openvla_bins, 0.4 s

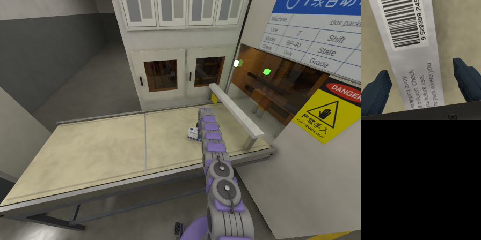R 180 120 1066, 2 70 71, -38 66 -65, 94. Base. Head 3 42. Camera 881, 0 -74 -68

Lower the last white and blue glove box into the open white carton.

128 139 138 128 128 128 254 128 128 128 128 128
